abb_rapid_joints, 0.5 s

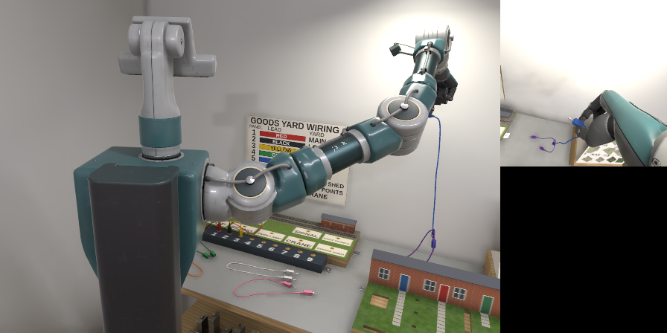R joints 136 64 -103 44 72 -88 13, 506 -655 504, 0 0 -100, 76 -65 0, 0, tips 15 35 124, 16 56 126, 7 45 63, -10 43 56, -22 41 51. Torso joints 728. Camera -616 -199 675, 95 4 -30, 5 -100 2
MoveAbsJ [136.0,63.7,-102.9,43.7,72.0,-87.7,12.9], vmax, fine, tool0;
g_MoveTo 0.5;
Set_thumb [15.2,35.3,124.0];
Set_index [16.2,56.2,125.6];
Set_middle [6.5,45.2,62.5];
Set_ring [-10.2,42.5,56.1];
Set_little [-21.7,41.4,50.8];
Set_torso [728.3];

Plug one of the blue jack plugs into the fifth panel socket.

MoveAbsJ [137.6,58.9,-104.5,40.9,67.2,-91.0,12.2], vmax, fine, tool0;
g_MoveTo 0.1;
Set_thumb [18.7,56.3,115.9];
Set_index [20.0,35.3,116.6];
Set_middle [6.5,45.2,62.3];
Set_ring [-10.5,42.1,55.8];
Set_little [-21.1,41.0,51.6];
